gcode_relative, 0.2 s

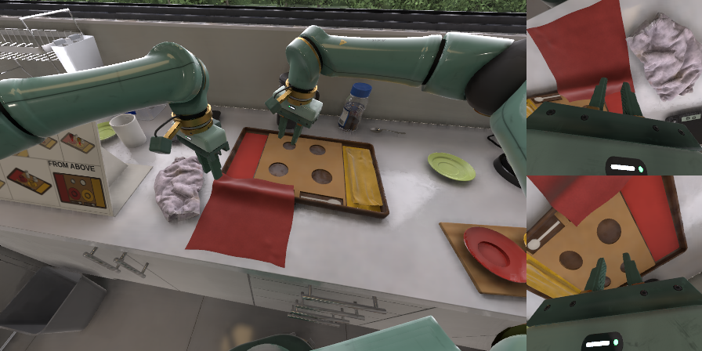R 586 -176 129, 12 7 -99, 71 69 13, 31. L 499 36 129, -4 -5 -100, 78 63 -6, 26. Base. Head -12 48. Camera 170 -17 457, 65 -14 -74, -21 -98 0

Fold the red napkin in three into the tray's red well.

T1 G91 G1 X-31.2 Y8.2 Z0.9 A-1.0 B2.1 C-7.7 S25.7
T2 G91 G1 X-11.1 Y8.0 Z-3.0 A0.7 B-1.1 C-7.8 S26.0
